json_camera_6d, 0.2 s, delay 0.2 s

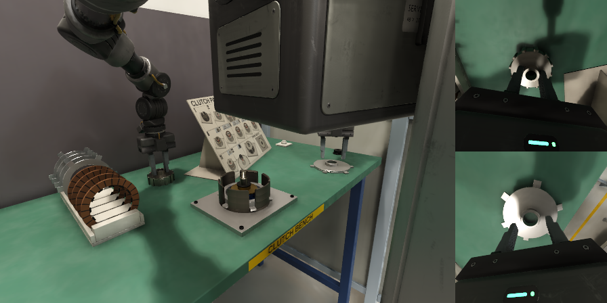R 377 13 872, 4 96 29, 96 4 -27, 58. L -227 62 819, 4 96 29, 82 -20 54, 32. Base. Camera 328, -4 -96 -29
{"right": {"position": [0.377, 0.013, 0.872], "rotation": [0.266, -0.291, 0.919, 0.963, 0.038, -0.266], "gripper": 0.058}, "left": {"position": [-0.227, 0.062, 0.819], "rotation": [-0.572, -0.214, 0.792, 0.819, -0.200, 0.537], "gripper": 0.032}, "base": [0.000, 0.000, 0.000]}

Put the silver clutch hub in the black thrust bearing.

{"right": {"position": [0.377, 0.013, 0.872], "rotation": [0.265, -0.291, 0.919, 0.963, 0.038, -0.266], "gripper": 0.058}, "left": {"position": [-0.212, 0.028, 0.780], "rotation": [-0.557, -0.217, 0.801, 0.829, -0.197, 0.523], "gripper": 0.000}, "base": [0.000, 0.000, 0.000]}
